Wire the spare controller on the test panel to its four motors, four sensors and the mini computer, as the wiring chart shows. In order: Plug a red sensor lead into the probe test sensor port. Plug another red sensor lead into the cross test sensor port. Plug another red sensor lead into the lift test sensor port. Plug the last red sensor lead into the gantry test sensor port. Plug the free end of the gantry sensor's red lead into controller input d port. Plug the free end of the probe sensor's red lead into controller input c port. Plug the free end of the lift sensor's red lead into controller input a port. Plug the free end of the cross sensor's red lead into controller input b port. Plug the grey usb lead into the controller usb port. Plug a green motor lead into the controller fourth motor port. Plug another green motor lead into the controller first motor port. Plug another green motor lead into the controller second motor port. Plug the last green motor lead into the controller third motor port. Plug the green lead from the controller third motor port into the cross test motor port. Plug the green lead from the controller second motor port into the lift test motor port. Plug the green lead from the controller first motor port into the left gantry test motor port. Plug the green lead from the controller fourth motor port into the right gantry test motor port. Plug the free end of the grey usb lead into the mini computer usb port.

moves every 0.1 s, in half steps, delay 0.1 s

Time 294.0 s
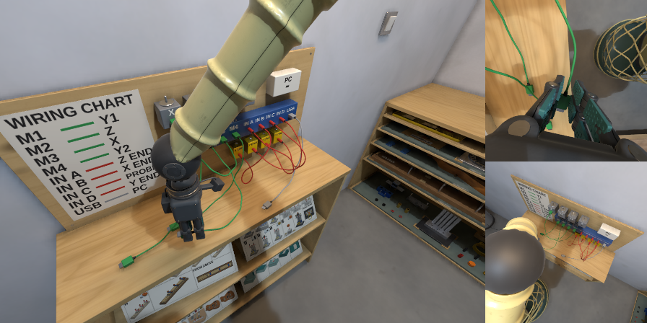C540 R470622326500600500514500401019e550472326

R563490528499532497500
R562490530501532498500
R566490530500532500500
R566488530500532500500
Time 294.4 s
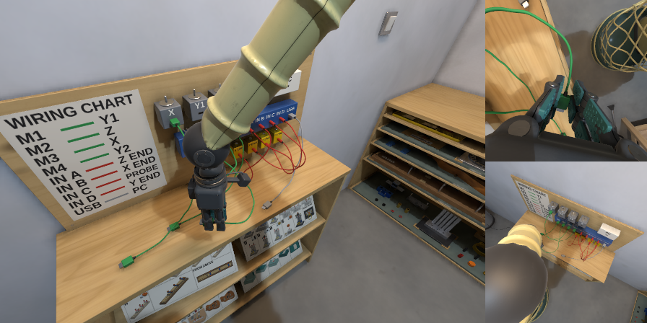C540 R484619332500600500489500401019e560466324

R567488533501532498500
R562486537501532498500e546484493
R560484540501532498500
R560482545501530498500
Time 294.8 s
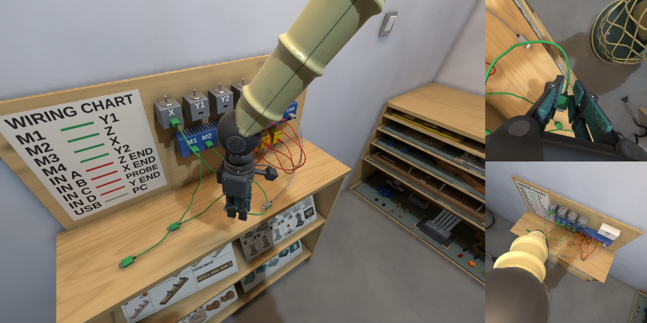C540 R500616340500600500462500407019e570462322

R559476549500528500500
R556466554500526500500
R555456560501526498500
R553452564499526497500e563490491
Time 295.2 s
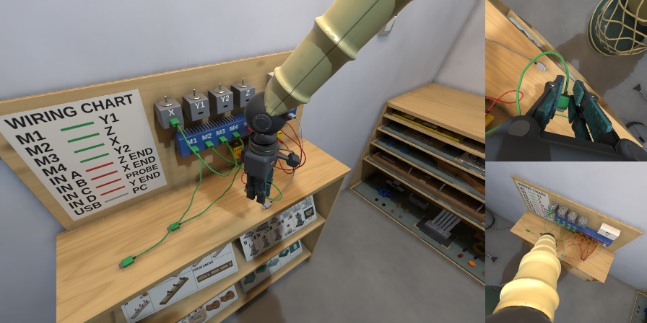C540 R513609352499600500444500417019e584459320

R549450566501528498500e562494493
R538448565501528498500e548492489
R525446559501526498500
R511444553501522498500
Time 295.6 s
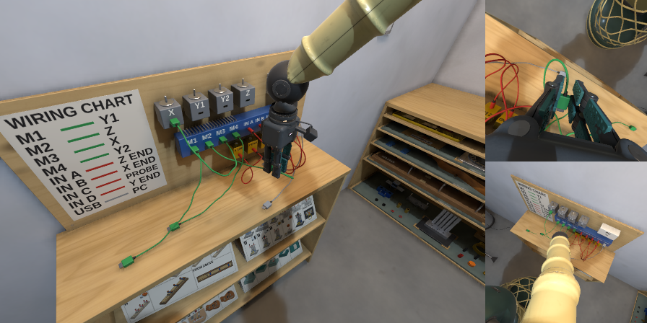C540 R522598366499600500428499431019e596458318

R501442549501518498500
R491434550500516500500
R484428554500514500500
R478432557501512498500
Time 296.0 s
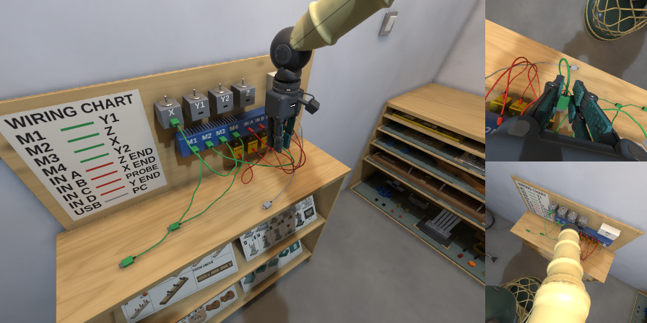C540 R522586376500600500420500440019e598456315

R469442561501512498500e482506510
R461460563500508500500
R460476564500504500500
R466490554502502501500
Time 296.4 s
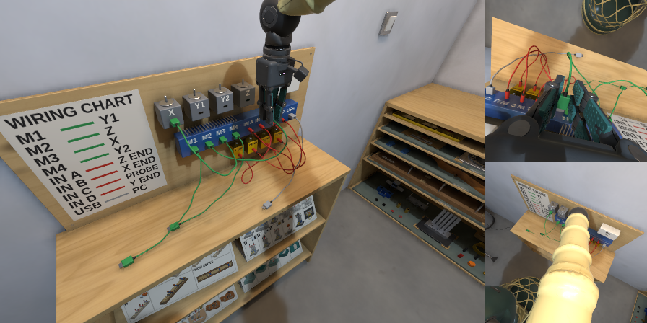C540 R514574391501600499416500446019e592459320

R473496538
R485498517
hold
hold
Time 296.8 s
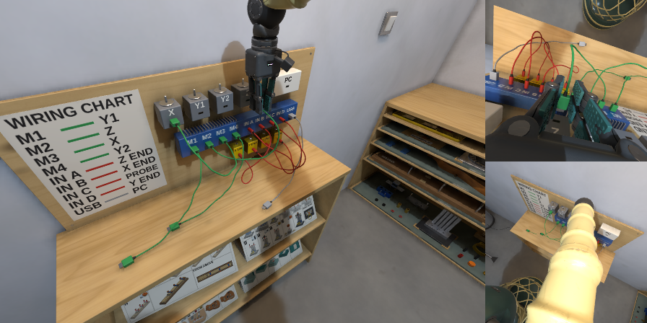C540 R511573396500600500416500446019e589461323

hold
R497500505
R494500510
R489500514
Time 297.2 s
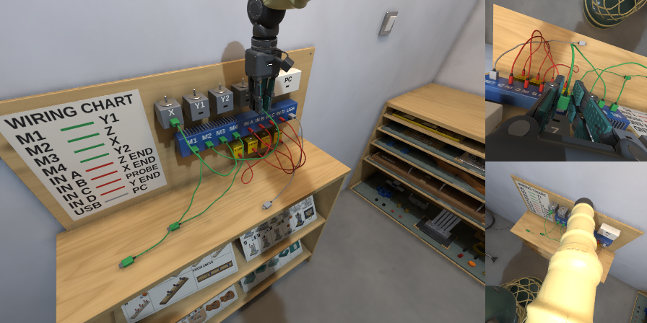C540 R510573397500600500416500446019e588462323

R488498516
R489496514
R492498509
R495500504
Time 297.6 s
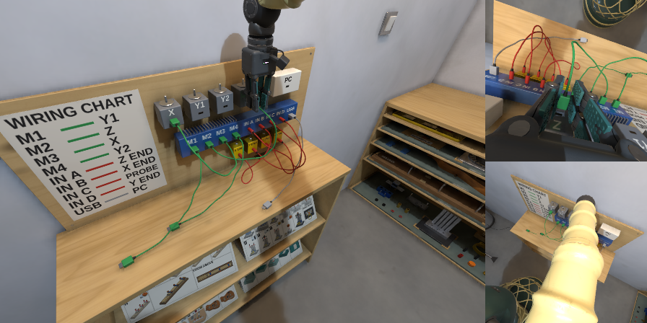C540 R508573401500600500416500446019e586463325

hold
hold
hold
R501498503
hold
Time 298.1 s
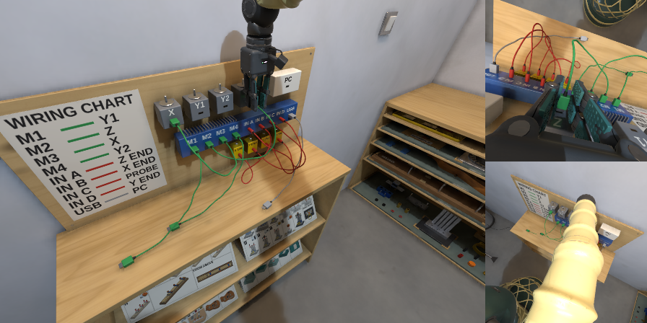C540 R508573401500600500416500446019e586463325

R498500503
R497500505
R497500505
R497500505
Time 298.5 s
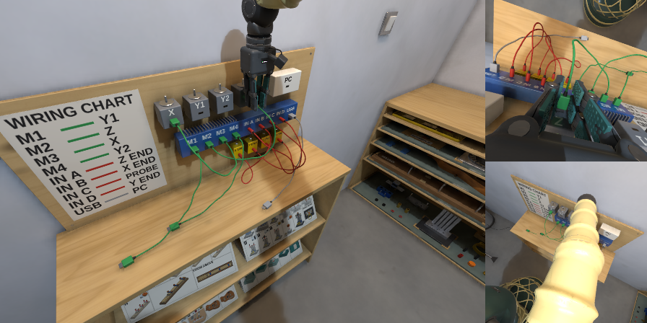C540 R508573402500600500416500446019e585464326

R497500505
R497500505
hold
hold
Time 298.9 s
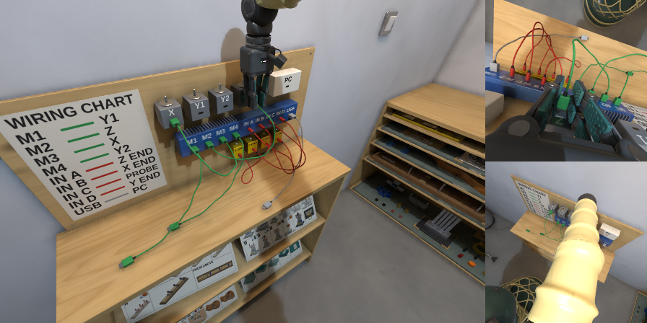C540 R507573402500600500416500446019e585464326

R497500505
R496500507
R495500509
R494500510
R492500514
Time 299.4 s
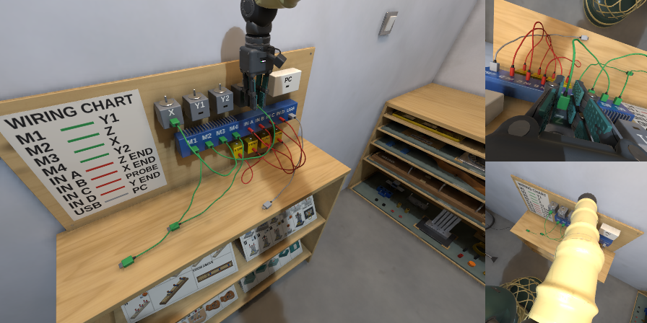C540 R507573403500600499416500446019e584464327

R492500514
R494502510
R493502512
hold
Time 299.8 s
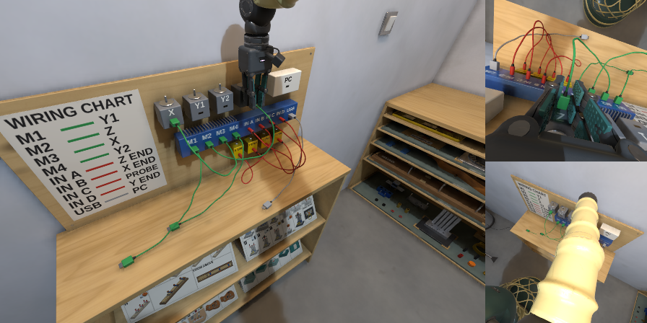C540 R506573403500600499416500446019e583465328

R493502512502500501500
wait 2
R497502510
R498502508
R501502503
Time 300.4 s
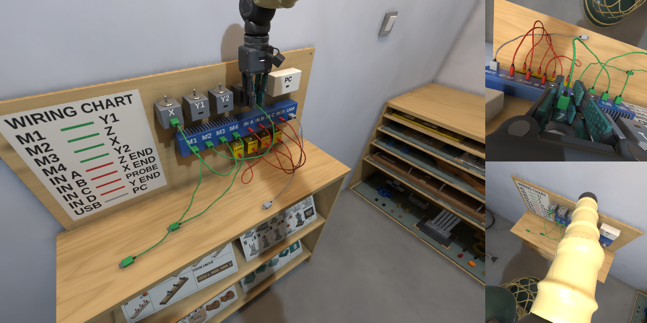C540 R506573403500600499416500446019e584465327

R501502498
R502500497
R502500497
R503500495
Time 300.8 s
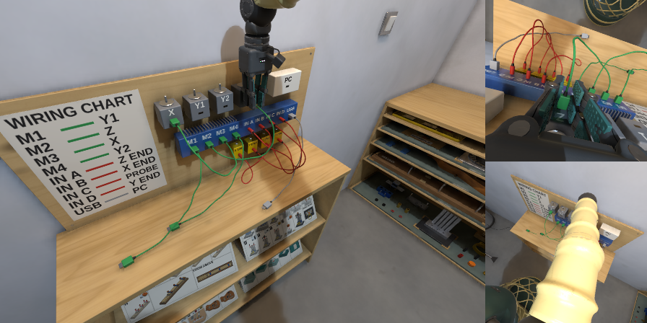C540 R506573403500600500416500446019e584464327

hold
hold
R503500495498500499515
R505500496498500499513
hold
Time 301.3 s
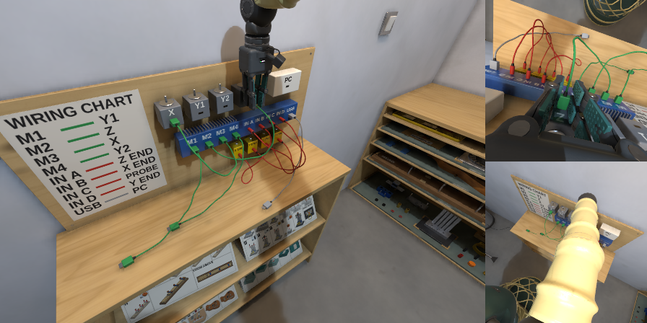C540 R507573403500600500416500446032e585464327

hold
R499498497
R502492492
R507486488e514494492
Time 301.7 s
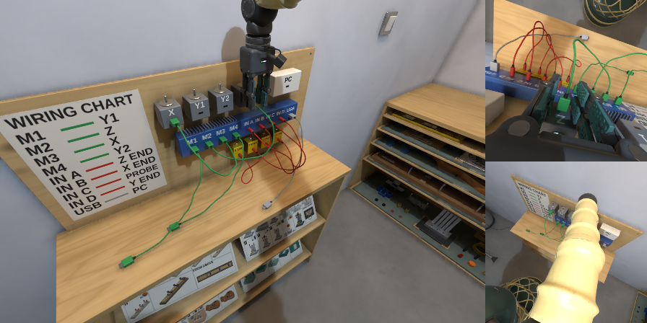C540 R507573402500600500416500446032e585464326

R511482486e518490490
R512480484e516488484
R510480483e515488483
R507482483e513490487
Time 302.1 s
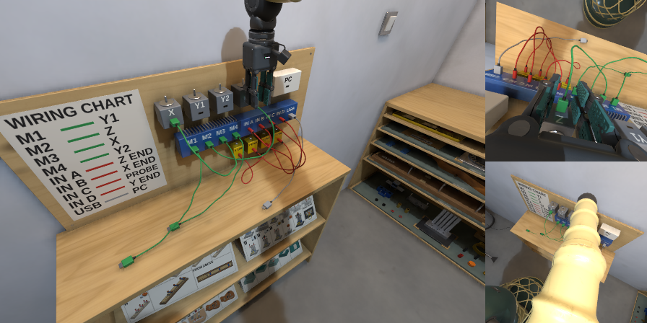C540 R510569399500600500416500446032e589461323

R504486489e508492491
R504492493e506496494
Re502498497
hold
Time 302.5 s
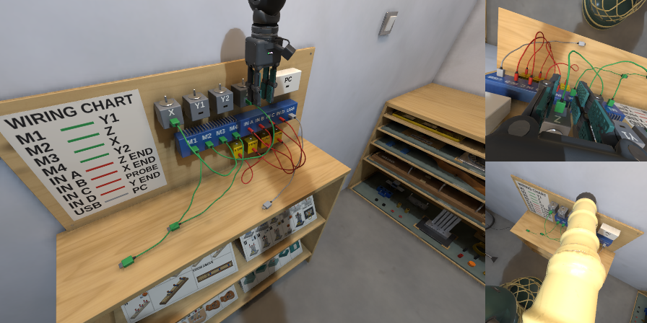C540 R511567397500600500416500446032e590460321

hold
R487494478500494500496
R473490456500486500500
R460486434501478498500
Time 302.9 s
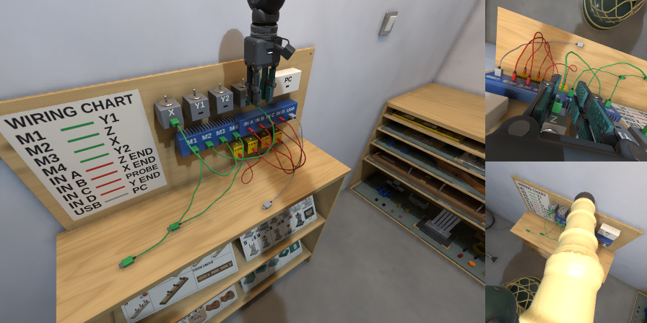C540 R507565391500600500420500440028e590459319

R448488423500474500500e492488479
R445492421500474500500e490490485
R443494427500474500500
R439498427499470502500
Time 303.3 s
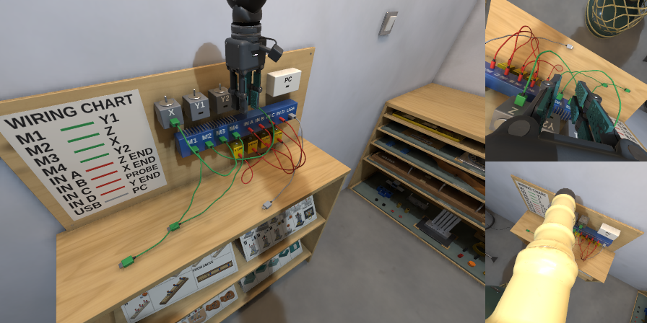C540 R496564377500600501432501427028e586456315

R434504426499468502500
R432508430498470499500
R430508430498470499500
R427510431499468502500e462508505
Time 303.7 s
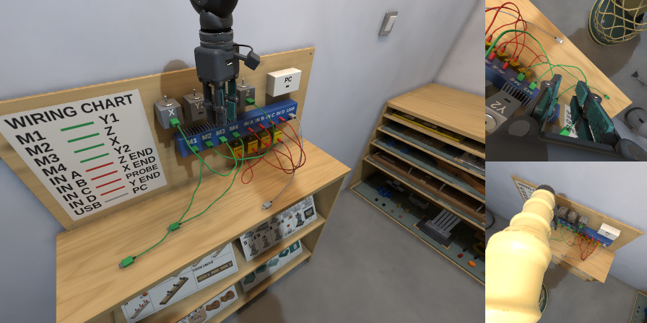C540 R481565361501600500451501413028e578455313

R429512435499468502500e462512510
R431514440499468502500e455514508
R429516444499468502500e451514508
R432520446500468500500e451516508
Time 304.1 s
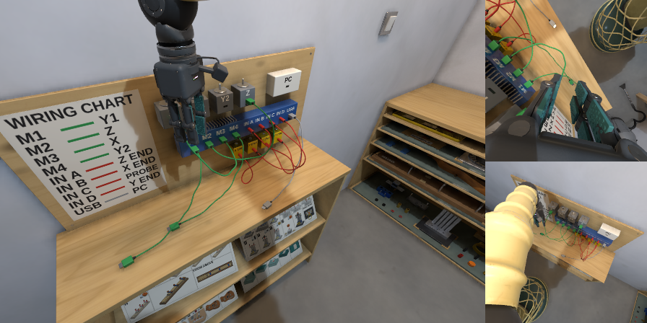C540 R463569346500600500477500403028e568458314

R436524451500470500500
R436536455499470502500
R435548457499470502500
R438562456499468502500
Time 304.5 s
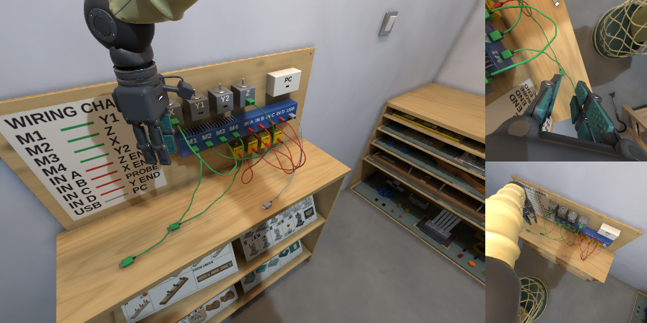C540 R451576338501600500497500400028e555463316

R442570456499468502500
R445576460499470502500
R448580462500470500500
R452584467500470500500e437550521
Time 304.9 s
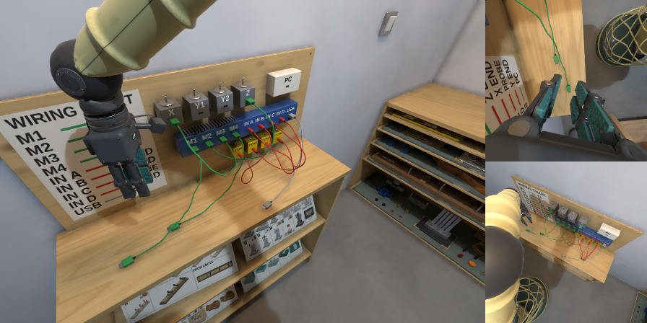C540 R438592329501600500521500402028e540472320

R460586469501470503500e445552523
R469586477501472503500
R475584480499474502500
R474584485499476502500
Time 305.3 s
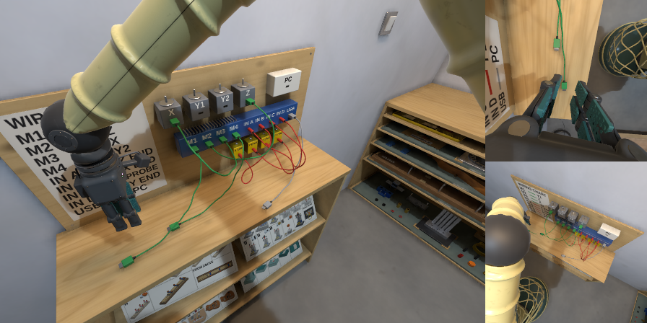C540 R430611323500600500541500409028e528483324

R475588487502478501500
R479592492502480501500
R482594494500480500500e457562518
R489576498500484500500e468550518
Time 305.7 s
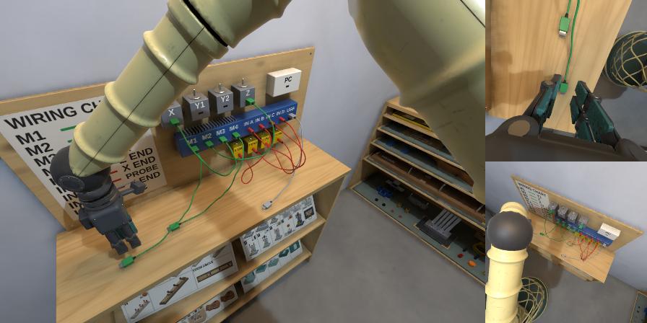C540 R425634321501600500557499418028e517496327

R496552500501490503500e480532509
R498522499501494503500e492514502
R501506498e497504501
hold
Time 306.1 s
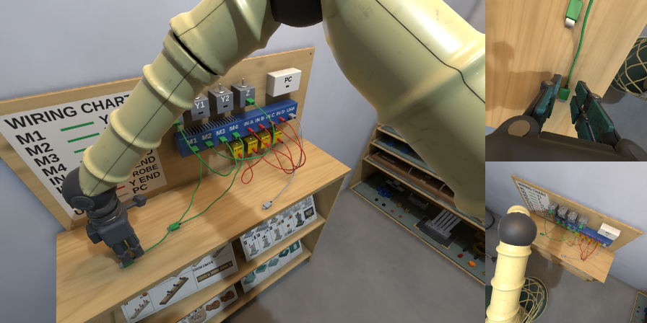C540 R425638321500600500560500420028e514500329

hold
hold
hold
R501504498
R499512497
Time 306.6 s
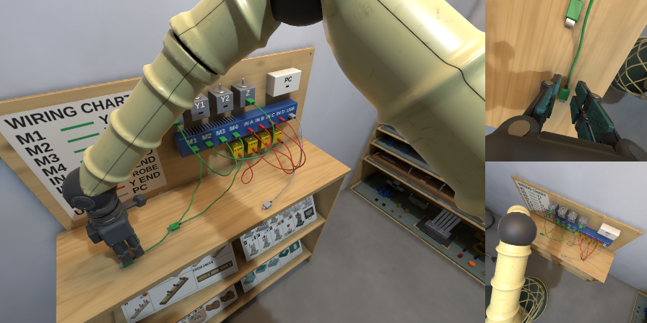C540 R425639321500600500560500420028e514500329

R500518496
R501522498
R501522498
R500522500
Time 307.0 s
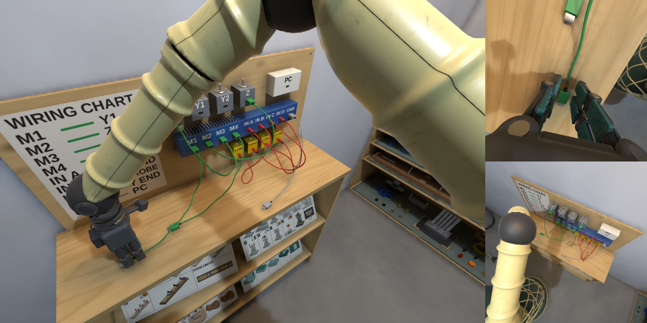C540 R425643321500600500560500420028e512503329

R500518500
R500512500
hold
hold
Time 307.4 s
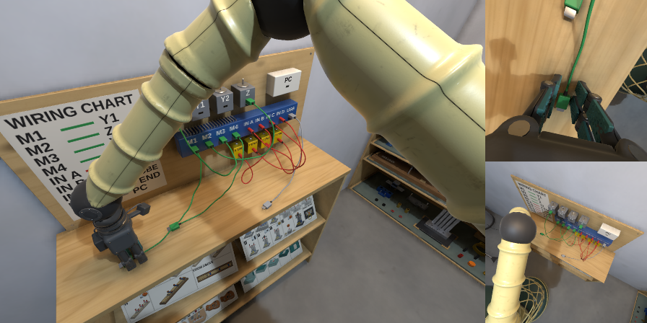C540 R425646321500600500560500420028e511504329

R500500500500500500472
hold
hold
hold
hold
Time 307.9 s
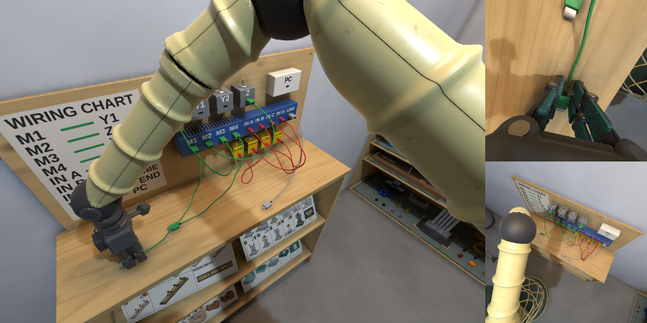C540 R425646321500600500560500420019e511504329

hold
R503476499
R507450500
R516434500500508500500
R527432502500516500500e541450494
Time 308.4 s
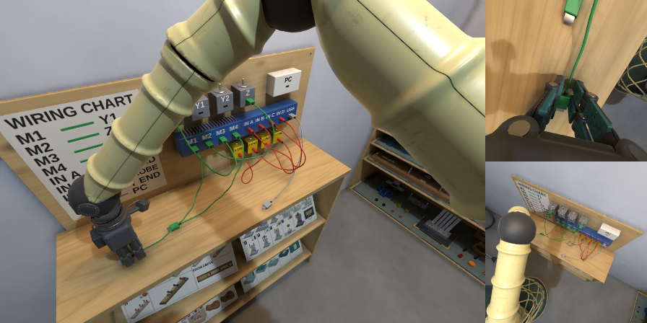C540 R427637321500600500558500419019e515498327

R536434505501524498500e546446493
R547438507499530497500e550442490
R558442511498532499500
R566444518500532500500
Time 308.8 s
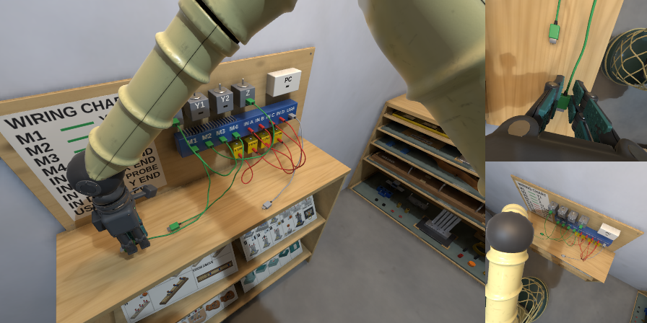C540 R437623322500600500540500408019e526485325

R570448523500534500500
R568448522498534499500
R565448524499532497500
R562448525499532497500
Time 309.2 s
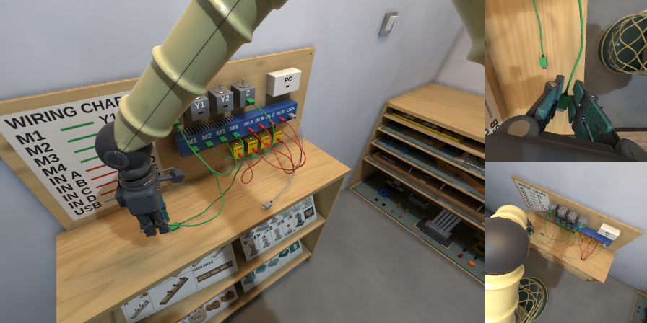C540 R450613326499600500519500402019e540473321

R557448525499534497500
R554446523500534500500e561462483
R550446525500532500500
R550446525499532497500
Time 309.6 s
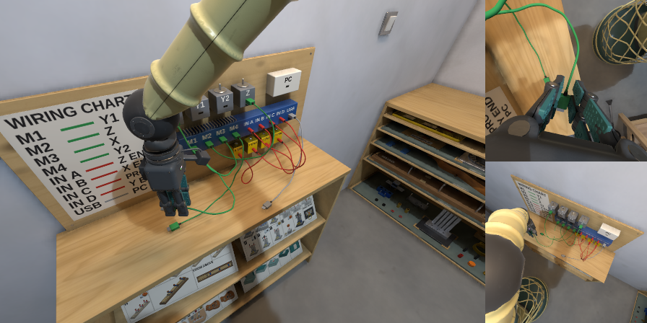C540 R463602331499600500493500400019e554464317

R550446525499534497500
R550446525501534498500
R551448523500532500500
R550454522500532500500
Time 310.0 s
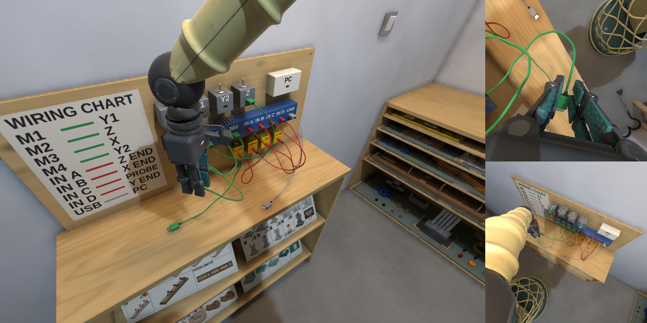C540 R475588337499600500466500406019e566456311

R546460525501532498500
R539462525501532498500
R531464534499532497500
R524466549498532499500e520494493
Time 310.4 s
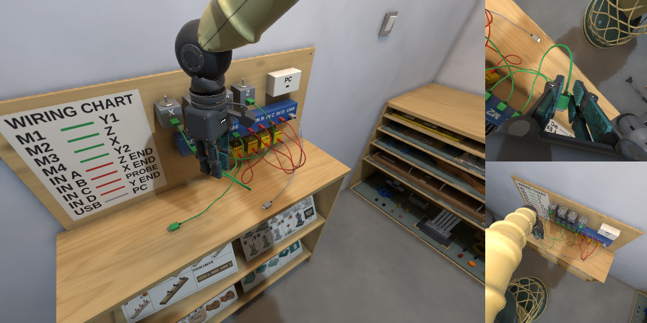C540 R484580343500600500443500418019e574452305

R514472562500534500500e509500501
R505476570501534498500e495502504
R492480568501532498500
R480486565503528499500
